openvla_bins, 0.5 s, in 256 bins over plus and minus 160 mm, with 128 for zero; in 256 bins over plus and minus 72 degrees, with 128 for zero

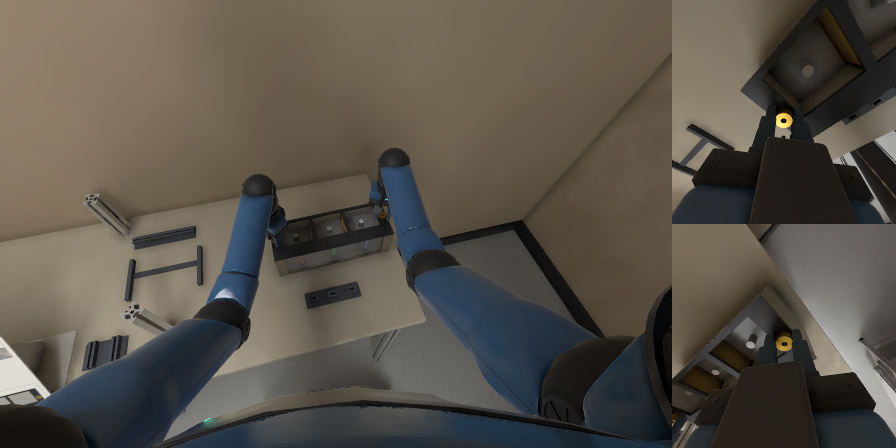R 146 -31 956, 1 55 84, 97 21 -14, 25. L -181 43 910, 0 55 83, 76 54 -36, 24. Base. Camera 908, 0 -55 -83

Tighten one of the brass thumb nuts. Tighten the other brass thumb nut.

128 128 128 128 183 212 0 128 128 128 129 185 214 0 128 128 128
